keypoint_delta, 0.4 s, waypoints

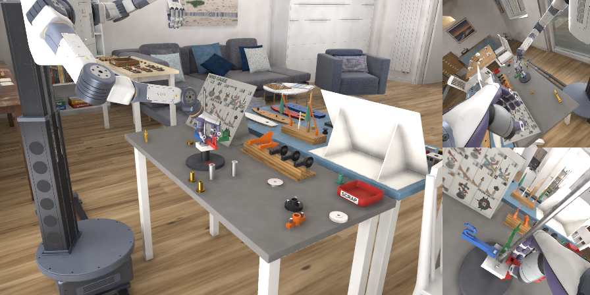R -48 485 1357, -1 99 10, 88 -4 47, 11, tips 15 32 124, 21 58 126, 4 57 125, -13 54 122, -28 53 109. L -249 85 1921, -13 99 -6, -42 0 91, 28, tips 15 -25 124, 21 -69 125, 4 -69 125, -13 -69 122, -28 -71 109. Base. Camera 598, 0 36 93, 100 0 0

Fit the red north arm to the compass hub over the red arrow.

R499511500510499505491500495t500515495i499490497m500498499r500497499l500500500 L500500500502500496498500504t500501500i500500500l500500500 B500500500
